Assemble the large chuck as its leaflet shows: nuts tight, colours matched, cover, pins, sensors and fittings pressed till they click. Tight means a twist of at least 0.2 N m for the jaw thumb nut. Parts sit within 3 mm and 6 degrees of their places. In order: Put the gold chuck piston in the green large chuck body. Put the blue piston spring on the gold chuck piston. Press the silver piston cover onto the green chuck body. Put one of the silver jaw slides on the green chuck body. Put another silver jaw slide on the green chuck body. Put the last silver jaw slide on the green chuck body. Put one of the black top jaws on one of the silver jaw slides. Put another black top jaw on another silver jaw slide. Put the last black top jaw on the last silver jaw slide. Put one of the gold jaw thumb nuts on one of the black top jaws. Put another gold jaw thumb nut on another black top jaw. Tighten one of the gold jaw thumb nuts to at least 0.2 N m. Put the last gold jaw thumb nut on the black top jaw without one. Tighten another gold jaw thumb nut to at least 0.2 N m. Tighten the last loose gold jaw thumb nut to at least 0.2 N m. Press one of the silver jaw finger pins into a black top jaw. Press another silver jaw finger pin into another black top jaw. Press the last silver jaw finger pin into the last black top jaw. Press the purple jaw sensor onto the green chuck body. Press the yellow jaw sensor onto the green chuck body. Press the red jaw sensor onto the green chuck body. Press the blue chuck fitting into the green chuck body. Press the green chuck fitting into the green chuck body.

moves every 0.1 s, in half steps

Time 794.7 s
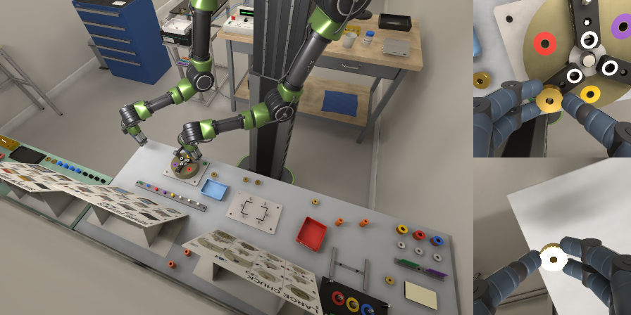C554 R364721441500600500581500442016t500482645i512516646m488516646e455647469 L439714408500600500424500564017t500517645i512483646m488483646e536644414

L502498501500516500500
L504498502500532500500m500508497
L504498502502544501500t500488495m500509497
L504498502502548501500i500511496
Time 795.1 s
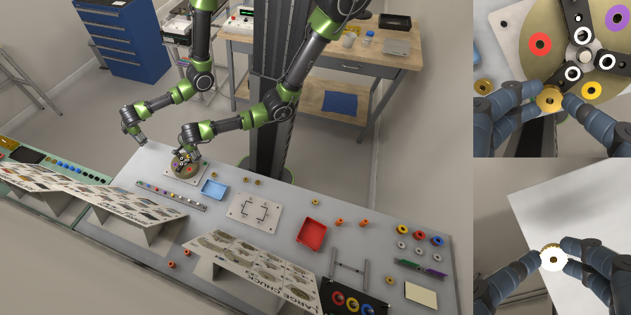C554 R364721441500600500581500442016t500482645i512516646m488516646e455647469 L439714408500600500433500574016t500517645i512483646m488483646e534643413

L504498502502550501500
L504498502500550500500t500488495
L504498502500550500500
L504498502500550500500t500487495i500512496m500510497
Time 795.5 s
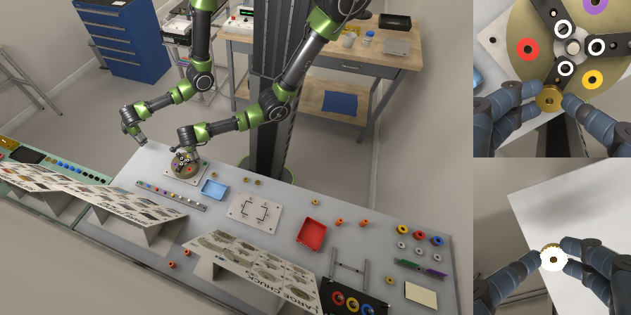C554 R364721441500600500581500442016t500482645i512516646m488516646e455647469 L439715408500600500457500590016t500516645i512483646m488483646e529641412

L504498502500550500500
L504498500500550500500
L504496500500550500500
L504496502500550500500
